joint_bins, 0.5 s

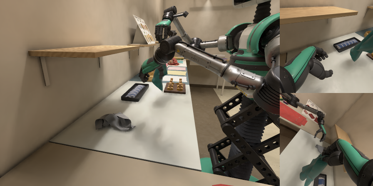R joints 81 31 -41 93 96 -87 -19, 485 -38 396, 4 17 -98, 21 96 17, 0, tips 15 39 125, 23 51 126, 3 50 125, -13 47 122, -27 49 110. L joints 35 62 -21 111 86 -62 33, 498 201 240, -10 -59 -80, -99 15 2, 49, tips 15 -15 124, 21 -79 125, 4 -79 125, -13 -80 121, -28 -81 109. Torso joints 281. Base. Camera 377 911 406, 25 -91 -33, -97 -26 0

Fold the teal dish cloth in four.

129 128 128 128 128 128 128 0 128 128 128 128 128 128 128 128 128 128 128 128 128 128 128 89 113 136 126 171 162 100 132 128 128 128 128 128 128 128 128 128 128 128 128 128 128 128 127 128 128 128
